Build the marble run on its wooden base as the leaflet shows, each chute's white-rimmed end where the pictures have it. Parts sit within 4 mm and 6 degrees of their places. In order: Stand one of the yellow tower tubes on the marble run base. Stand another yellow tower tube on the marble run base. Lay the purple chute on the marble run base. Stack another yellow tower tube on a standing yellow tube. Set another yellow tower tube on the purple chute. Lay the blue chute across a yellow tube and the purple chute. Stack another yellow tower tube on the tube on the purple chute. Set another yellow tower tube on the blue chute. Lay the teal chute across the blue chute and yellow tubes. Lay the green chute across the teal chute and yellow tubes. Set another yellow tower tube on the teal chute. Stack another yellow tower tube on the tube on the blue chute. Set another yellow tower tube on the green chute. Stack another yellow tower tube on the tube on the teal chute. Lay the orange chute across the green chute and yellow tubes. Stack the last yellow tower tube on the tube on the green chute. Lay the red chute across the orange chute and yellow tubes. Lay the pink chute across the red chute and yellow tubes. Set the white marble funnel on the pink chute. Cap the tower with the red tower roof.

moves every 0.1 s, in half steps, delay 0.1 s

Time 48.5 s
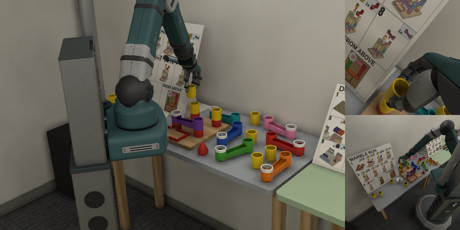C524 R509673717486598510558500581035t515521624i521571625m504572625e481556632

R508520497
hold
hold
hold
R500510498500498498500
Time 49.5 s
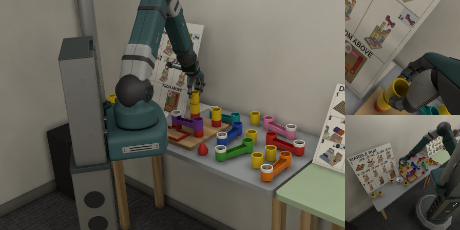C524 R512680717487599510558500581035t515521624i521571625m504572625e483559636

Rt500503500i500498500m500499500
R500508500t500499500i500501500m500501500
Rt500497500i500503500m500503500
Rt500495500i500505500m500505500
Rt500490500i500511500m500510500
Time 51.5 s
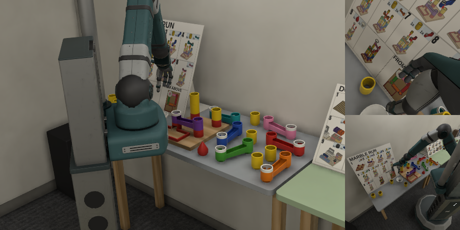C524 R474675732479598505541504591056t515511624i521582625m504582625e470559639

R397532582503488506500
R397534582505488507500
R397534584505490507500
R399532584505492507500
R399532584505492507500
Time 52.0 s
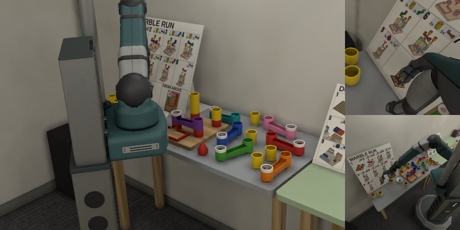C524 R447682753474596505531503595056t515511624i521582625m504582625e460573653

R401532584505492507500
R407532579507494507500
R416530570507496507500
R425526560505496507500
R438522552
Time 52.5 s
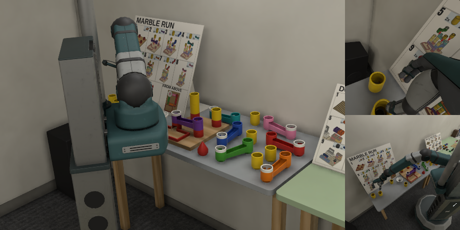C524 R423689773468595507525502597056t515511624i521582625m504582625e449595664

R455518542504498504500
R467512529506500505500
R480508516
R491506507
hold
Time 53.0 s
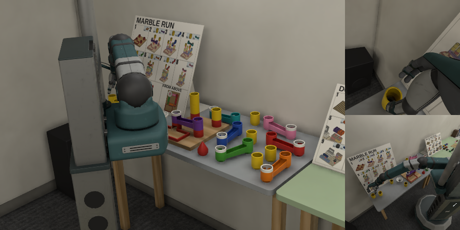C524 R413692781465593508523500597056t515511624i521582625m504582625e444611668

hold
hold
R498520500
R498538500
R498546498
R498542500500500500500t501502500
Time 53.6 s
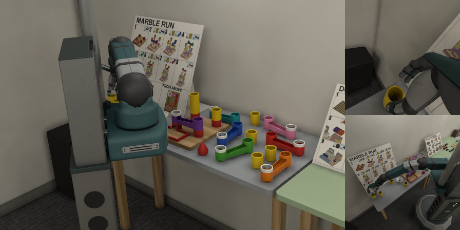C524 R412695781465593508523500597056t515511624i521582625m504582625e444614668

R498532500t501506500i500497500m501499500
R498520500i500495500m500495500
R500510500t500504500i500495500
R500508498t500505500m500498500
Ri500496500m500496500
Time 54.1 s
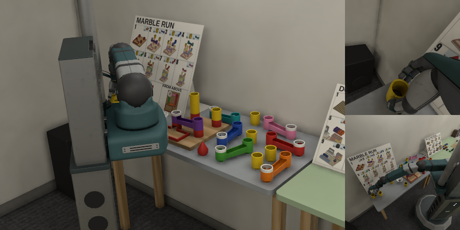C524 R412702781465593508523500597047t516516624i521578625m504578625e444619668

Ri500495500m500495500
R500504500t500504500i500495500
Rt500504500i500495500m500495500
Rt499500500i500499500m501500500
Rt500505499i500497499m500499499
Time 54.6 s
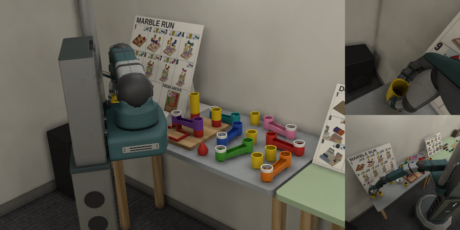C524 R412702781465593508523500597038t516520625i521573626m504573625e444620668

R500502498t500510498i499494499m500498499
R502486496t501513497i499492498m500496499
R507466495
R519448488500502500500t501512498i500491498m500495499
R534444480498504500500
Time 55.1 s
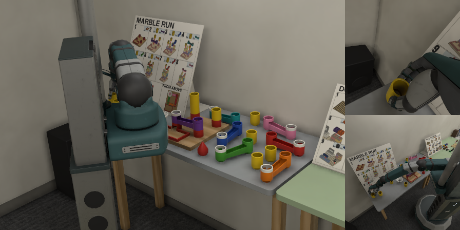C524 R413698781465593508523500597036t515522624i521572625m504573625e444615668

R550450467498506500500t501512498
R559460456498508500500
R562466448500508500500
R565470440500508500500
R565476433498508500500
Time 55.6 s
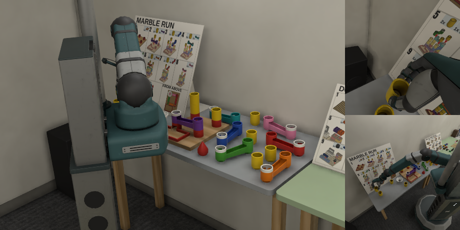C524 R426685771465593511529500596035t515521624i522571625m504572625e450592663

R568480427498508500500
R571484423500510500500
R573484417500510500500
R573486415498512500500
R573486417498512500500
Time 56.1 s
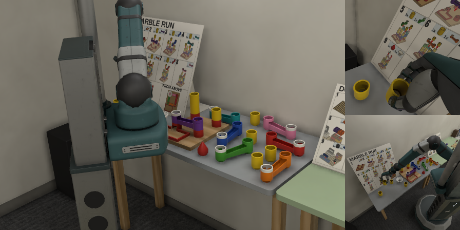C524 R444679752467593514538499593035t515521624i522571625m504572625e458572652

R573490417498512500500
R571492415498512500500
R569494415498514500500
R569494417498514500500
R569492415498516500500
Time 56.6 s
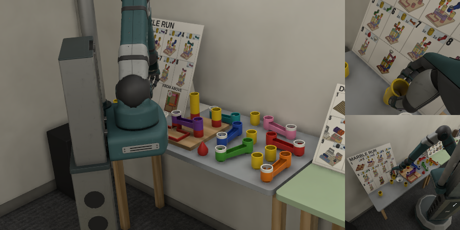C524 R463675730468593518549500587035t515521624i522571625m504572625e465559639

R570490413498516500500
R572488413498518500500
R571488417498518500500
R567490423498518500500
R558494432500516498500
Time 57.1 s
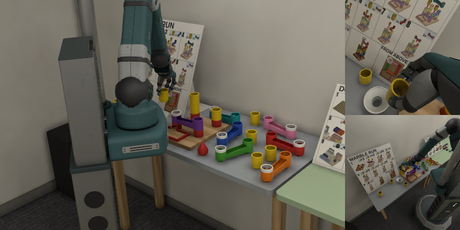C524 R479672710471593522560500580035t515521624i522571625m504572625e470550625

R546508447500514498500
R536524462498510500500
R522534478498506500500
R511532489
R505522494
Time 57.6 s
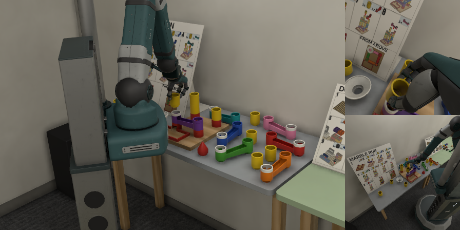C524 R491673695474593525570500572035t515522624i522571625m504572625e474548620

hold
R502504498
hold
R500504500498500500500
R500506500494494495500
R502508502493490493500
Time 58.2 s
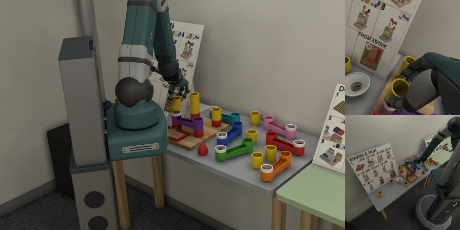C524 R492676695475594524570500572035t515522624i522571625m504572625e475549622

R502512502495492493500
R500516500498496498500
R498518500
R498518500
R500518500
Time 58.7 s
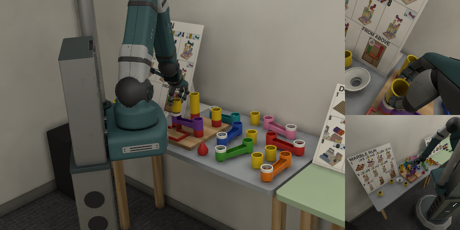C524 R492678695477595520566500575035t515522624i522571625m504572625e475550624

R500516498t501510498i499494499m501497499
R500512498t500503500i500498500m500499500
R500508500t500499500i500501500m500501500
Rt500497500i500503500m500503500
Rt500495500i500505500m500505500
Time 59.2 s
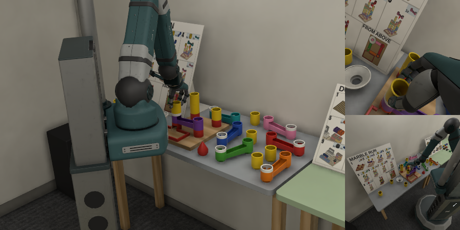C524 R492681695477595520566500575037t516520624i522572625m504572625e476552627

Rt500490500i500511500m500510500
Rt500492500i500508500m500508500
Rt500495500m500505500
hold
R502496500
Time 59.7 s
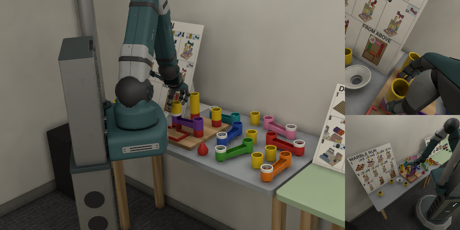C524 R492681695477595520566500575056t516511624i522582625m504582625e476552627

R504482498498502502500
R513474495495508506500
R523474490491514509500
R534486483486522515500
R545498475482530520500
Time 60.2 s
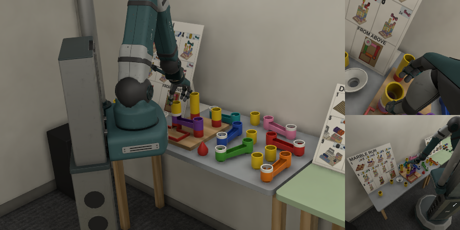C524 R494676694474595518570505571056t516511624i522582625m504582625e475549621

R558506468477538526500t500490500i499510500m501510500
R569508461473546529500t500481500i500522500m501522501
R575512454473552529500t500481499m500520500
R578514450473554529500t500487499i500512499
R574518448473556529500
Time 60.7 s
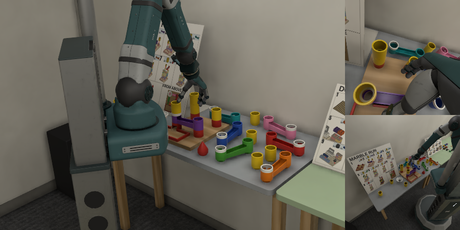C524 R508676685458590511586536537092t515495625i521602626m504600626e481549619

R570520445473556529500
R566522443473556527500
R562526444473556525500
R554526447473552523500
R547526453476548522500
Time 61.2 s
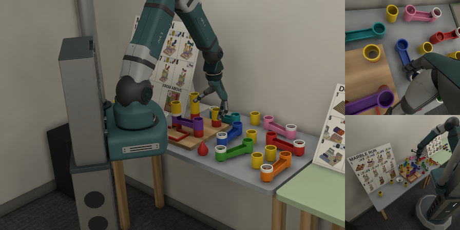C524 R525680672443580516578559481096t515489623i521604625m504604625e493554621

R540524460478542518500
R531520469482534514500
R523516476485526510500
R514512483489518509500
R507508491493510505500
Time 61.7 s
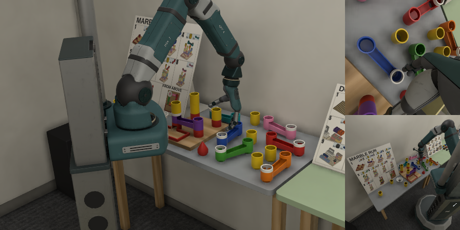C524 R536684662438575523555563445096t515489623i521604625m504604625e505561623

hold
R498504500498502500500
hold
R500506500500500500500
R500514500
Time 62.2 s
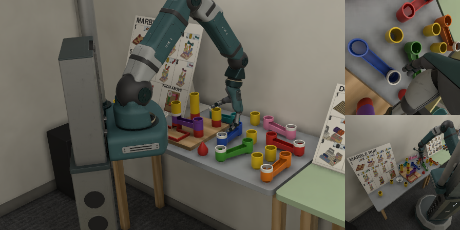C524 R536684660437574524550562440096t515489623i521604625m504604625e506563623

R502528502
R502544502
R502554502
R502556500
R502548500
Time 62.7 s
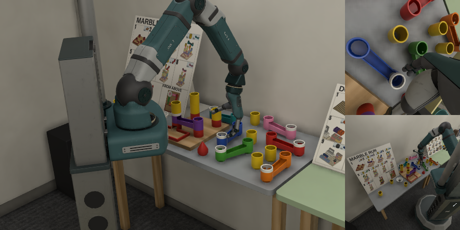C524 R537692661437574524551562440096t515489623i521604625m504604625e509567626

R500536500
R498522500
R496514504
R491508509498504498500
R484506514496510498500
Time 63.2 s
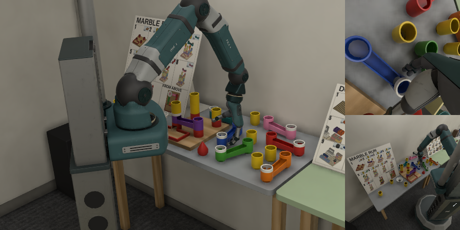C524 R537700661437574524551562440096t515489623i521604625m504604625e512572628

R478506520494520495500
R478506522493526493500
R482506522495524493500
R486506519494520495500
R488506515496516496500
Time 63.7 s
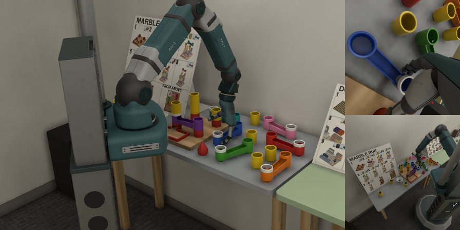C524 R532701666445578530542557429096t515489623i521604625m504604625e509571632

R493504509498510498500
hold
R502504498500502500500
hold
hold
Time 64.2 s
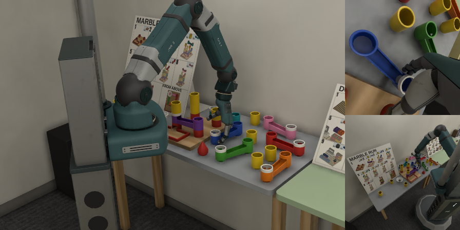C524 R531701668450580533537555425096t515489623i521604625m504604625e507571633

hold
R500484500
R500464500
R498446498
R500440498500498500500
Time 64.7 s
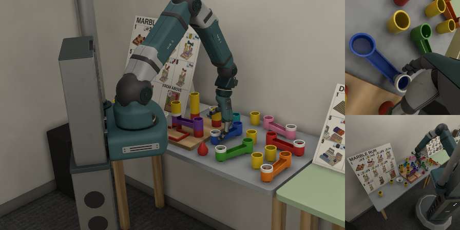C524 R531696668450580533537555425096t515489623i521604625m504604625e506569632

R506452505506490499500
R511472509513480495500t500509501i500493501m500494500
R516492516521466490500t500515501i500486501m500488500
R522504520526456485500t500514500i500487500m500488500
R528508525528448479500t499511500i500490499m500488500
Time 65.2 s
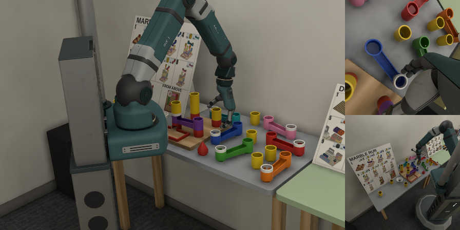C524 R533686671448579533553560440080t516500625i521594626m504596625e501562626

R531508525529444475500t499505500i500491500m500488500
R532510523525442471500t500507500i500495500m500495500
R532510521524442466500t500505500i500495500m500495500
R532510520520442464500i500498500m501500500
R534508518516442460500m500498500
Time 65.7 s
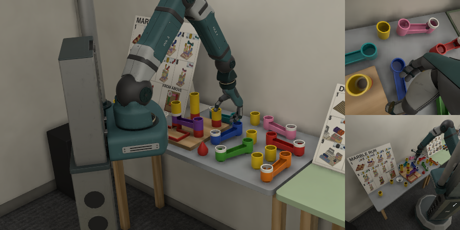C524 R541688677453585525586550491058t515510624i521583625m504584625e501560625

R533504514513444457500t500504500i500497500
R531500511511450457500t500499500i500499500m499500500
R529500509506456460500t500499500i500501500m500499500
R527502509504462464500t500499500i500501500
R523508507503470468500i500501500
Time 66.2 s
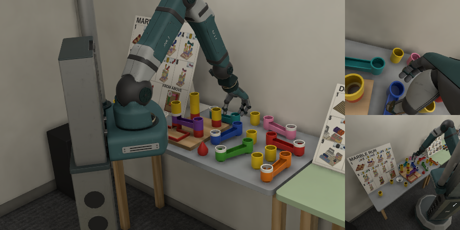C524 R551688680478596516591515538056t515511624i521582625m504583625e502561624

R518514504503478474500
R510524501500486484500
R504528500
R500522500
R500510500
